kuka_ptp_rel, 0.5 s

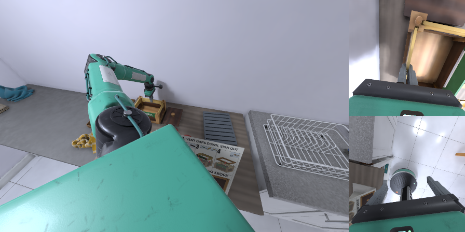R joints 76 73 -78 129 86 -92 76, 429 -331 292, 0 0 -100, -34 -94 0, 110. L joints 66 91 -105 67 107 -55 -76, 337 822 94, 0 1 -100, -73 -69 0, 5. Torso joints 820. Base. Head 58 48. Camera 95 67 749, 35 57 -75, 85 -53 0

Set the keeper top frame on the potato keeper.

R: PTP_REL {A1 -0.03, A2 0.13, A3 0.00, A4 0.04, A5 -0.01, A6 0.07, A7 -0.08}
L: PTP_REL {A1 -0.05, A2 0.18, A3 -0.02, A4 0.29, A5 0.03, A6 0.41, A7 0.01}
L: GRIP(23.8)
